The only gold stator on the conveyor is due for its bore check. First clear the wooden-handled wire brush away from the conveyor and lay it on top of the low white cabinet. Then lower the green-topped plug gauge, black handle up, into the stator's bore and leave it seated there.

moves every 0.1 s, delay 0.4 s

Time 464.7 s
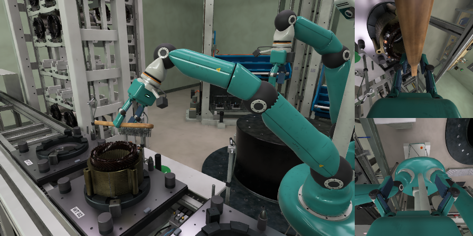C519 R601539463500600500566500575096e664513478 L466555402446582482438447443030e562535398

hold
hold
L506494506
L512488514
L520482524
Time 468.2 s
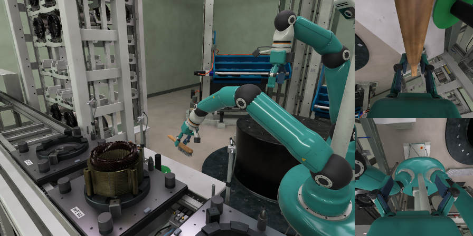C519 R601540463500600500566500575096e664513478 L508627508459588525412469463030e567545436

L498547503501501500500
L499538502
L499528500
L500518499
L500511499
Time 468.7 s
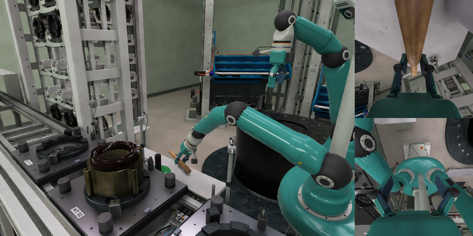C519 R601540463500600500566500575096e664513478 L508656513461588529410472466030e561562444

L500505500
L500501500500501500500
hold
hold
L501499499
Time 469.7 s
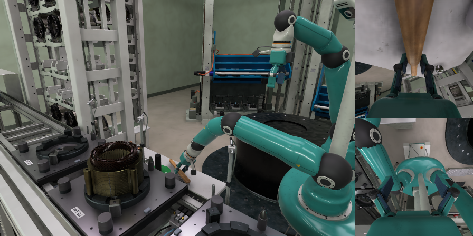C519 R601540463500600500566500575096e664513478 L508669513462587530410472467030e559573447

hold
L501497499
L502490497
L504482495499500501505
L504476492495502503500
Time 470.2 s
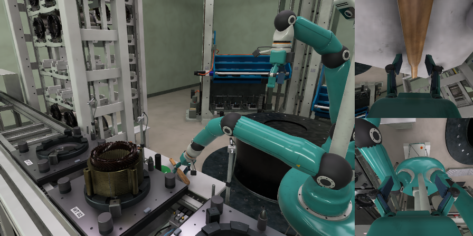C519 R601540463500600500566500575096e664513478 L508669513462587530410472467056e558574447

L504475489490505505510
L502479489486507507500
L501483490485507508506
L500485491485508508500
L499486491484508508506
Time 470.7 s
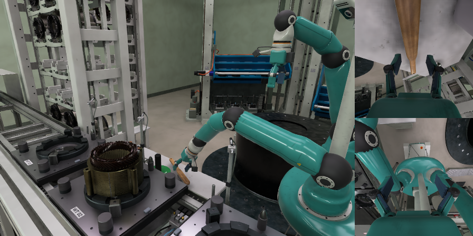C519 R601540463500600500566500575096e664513478 L509662511459587527410467471063e559568445

L499486490484507508500
L499486490485507508505
L498487489485507508500
L498487489485507508500
L498487489484507508500
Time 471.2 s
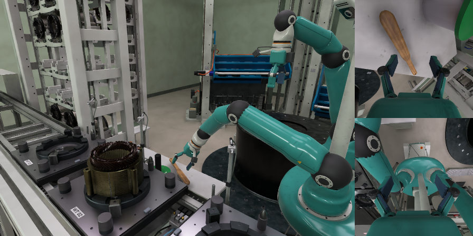C519 R601540463500600500566500575096e664513478 L509654505449586509414449496077e563562447

L498487489484507508500
L497488489485508508500
L496488489485508508500
L496488488485507508500
L497489488485507508500
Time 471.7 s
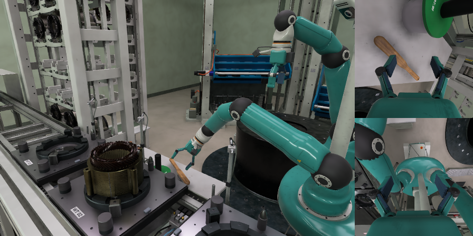C519 R601540463500600500566500575096e664513478 L508647500437577494424440523081e567560449

L496488488485507508500
L495489489484507508500
L495489489484507508500
L495490488485507508500
L494489488485507508500
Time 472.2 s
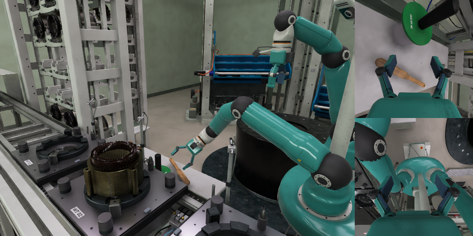C519 R601540463500600500566500575096e664513478 L505641493425564484438440550081e568559450

L494490488485508508500
L493490489485508508500
L492490489485507508500
L492491489485507508500
L492492490485507508500
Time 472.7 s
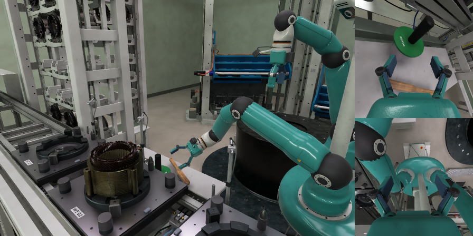C519 R601540463500600500566500575096e664513478 L502636487414546479455450574081e568559450

L491492492486507508500
L491493494488506507500
L493495496491504505500
L495497497494503503500
hold
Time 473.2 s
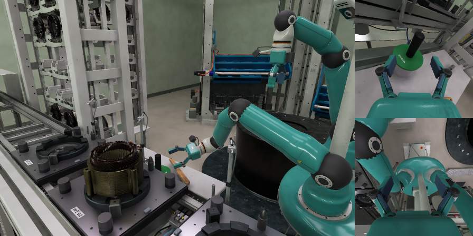C519 R601540463500600500566500575096e664513478 L498632482405527482473468591081e565561448

hold
L500498500500500500500
hold
hold
hold
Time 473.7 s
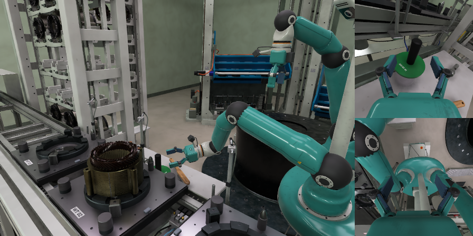C519 R601540463500600500566500575096e664513478 L495631480403519485481478596081e562563446

hold
hold
L497500499498502501495
L493500499496504502485
L489501497494506504500
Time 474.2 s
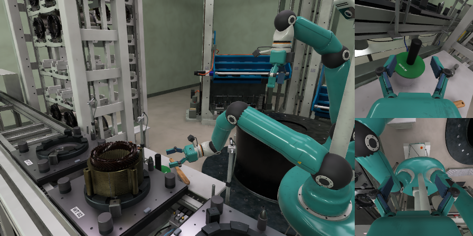C519 R601540463500600500566500575096e664513478 L494630480403519485481478596081e562563446

L486502497493508505476
L484503497492509505500
L483502497492509505492
L481502497492509505500
L478502497492509505495
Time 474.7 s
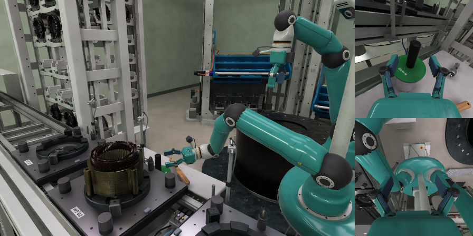C519 R601540463500600500566500575096e664513478 L491631480401514490488484598068e560564445

L474501499494508504500
L470500501497506502497
L472499502498504501500
L476498502499503500500
L483498501500502500500
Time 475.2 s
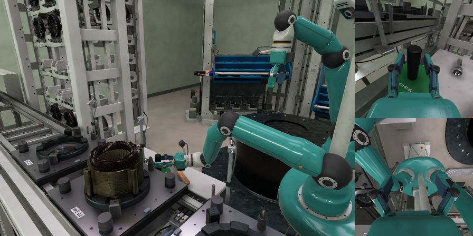C519 R601540463500600500566500575096e664513478 L480633479400505505505498600048e554570438

L489498501501502500500
L495499501
hold
hold
L500498499500500500460
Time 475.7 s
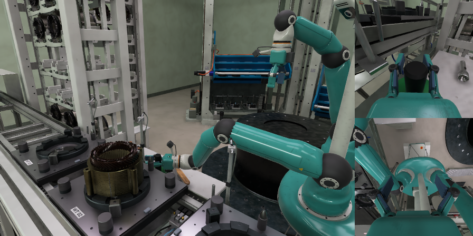C519 R601540463500600500566500575096e664513478 L467633480401503511511500599046e550576435

L500498499500500500460
L500498500500500500460
L501498500500500500463
hold
hold
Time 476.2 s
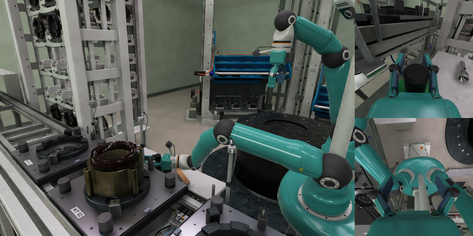C519 R601540463500600500566500575096e664513478 L466633480401503512512500599042e550576434

hold
hold
hold
hold
L501494499
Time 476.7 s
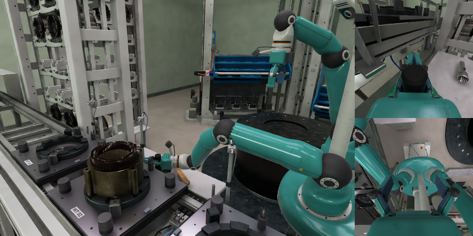C519 R601540463500600500566500575096e664513478 L466633481401503512512500599005e550576434

L502488500
L506480502
L510471506
L516460510
L522449513501498498500
L528445512
L530445509501498498500
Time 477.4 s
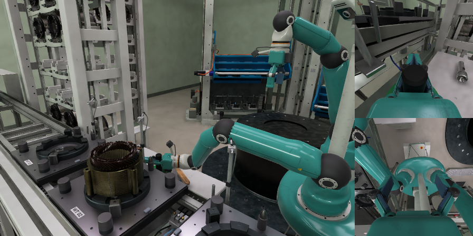C519 R600540463500600500566500575096e664513478 L467632481401502512512501599005e550575434

L529444502
L526442497500498499500
L522440491500497499500
L519440486501496498500
L514440480501497498500
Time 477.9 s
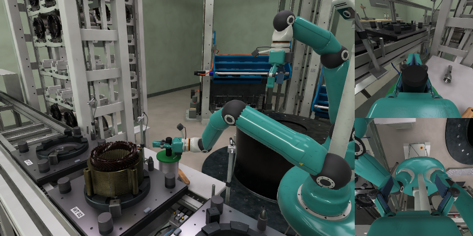C519 R600540463500600500566500575096e664513478 L480612487401502511511501599005e557559436

L511441476501497498500
L507442473501496499500
L503443471501496499500
L499447470501497498500
L497451469501497498500
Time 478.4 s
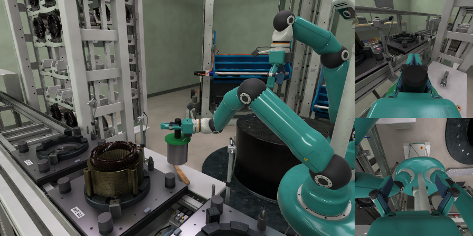C519 R600540463500600500566500575096e664513478 L490587480400502506506501600005e568538428

R503498498 L497458472501497498500
L497466478500497498500
L498475484
L499481489
L501487494501499497500
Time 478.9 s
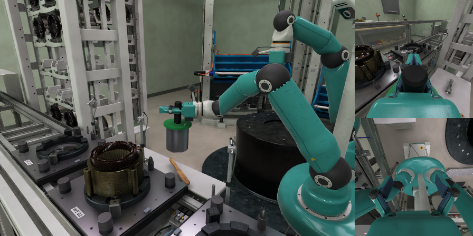C519 R600540463500600500566500575096e664513478 L489564465400502501501500600005e576525412

L503491497
hold
L503493499500500495500
hold
L503492498501500495500
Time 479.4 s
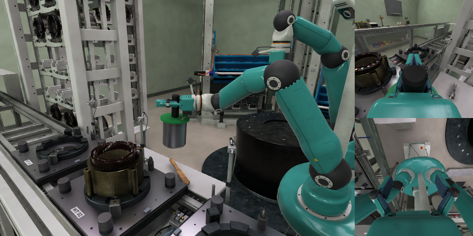C519 R600540463500600500566500575096e664513478 L487556459400501499499500600005e579522406

hold
L503493498500499495500
hold
hold
hold
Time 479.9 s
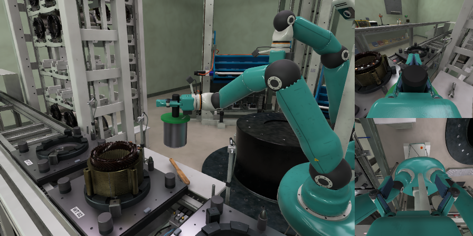C519 R600540463500600500566500575096e664513478 L487556460400503499499500600005e579522406

hold
L503493497
L504492497
L505492497
hold
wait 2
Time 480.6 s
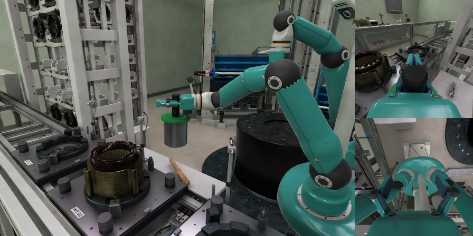C519 R600540463500600500566500575096e664513478 L487556460400504498498500600005e580522405

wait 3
L501488494
L499483488500499496500
L496476481500498496500
L494472475500498496500
L489465469500497497500
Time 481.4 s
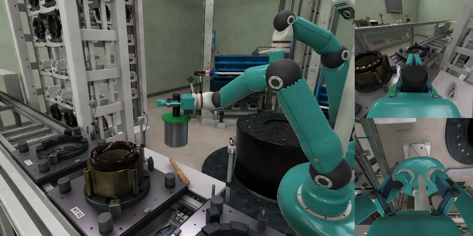C519 R600540463500600500566500575096e664513478 L488556459400504498498500600005e580521405

L486462464500497497500
L483462460501497497500
L481463459501497497500
L478465459500497497500
L476467459500497497500
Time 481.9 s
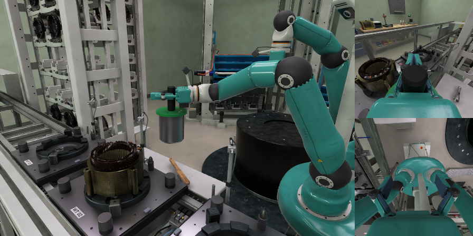C519 R600540463500600500566500575096e664513478 L482545448400504495495501600005e583519398

L475471458501497497500
L474474458501497497500
L472478459500497497500
L470481460
L470487461501498497500
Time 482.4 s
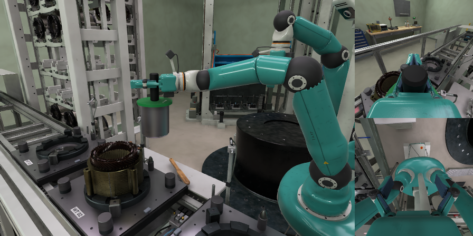C519 R600540463500600500566500575096e664513478 L468531427401503490490501600005e584519390

L472492464
L478499471
L485503478
L493505486
L500502492
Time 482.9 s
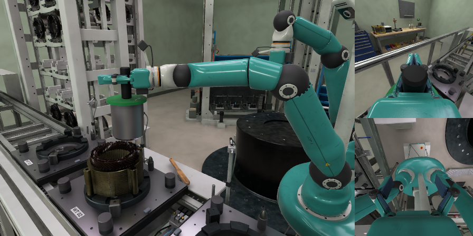C519 R600540463500600500566500575096e664513478 L449525407401503487487501599005e576523389

L505499496501499496500
hold
hold
hold
hold
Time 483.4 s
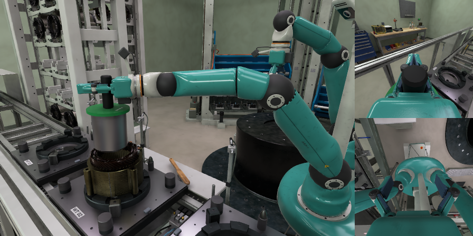C519 R600540463500600500566500575096e664513478 L440530399401502487487502599005e568530389

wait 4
L508496498
L509498498501499496500
L509499498501499495500
L509497498501499495500
L508496498
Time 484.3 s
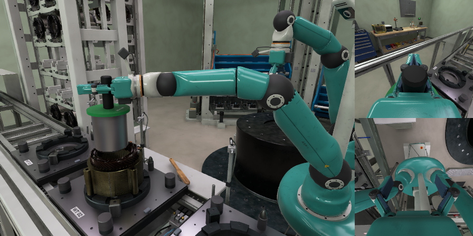C519 R600540463500600500566500575096e664513478 L440530399401503486486501599005e568530389

hold
hold
hold
hold
L508494497501500496500
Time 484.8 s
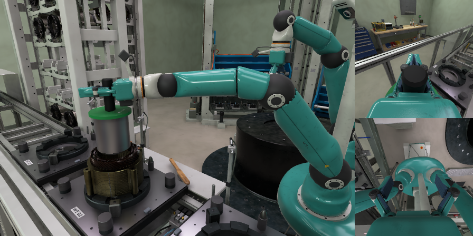C519 R600540463500600500566500575096e664513478 L441532399401505486486501599005e568529389

L509497497
L508498497
L508499498
L508499498
L508499497
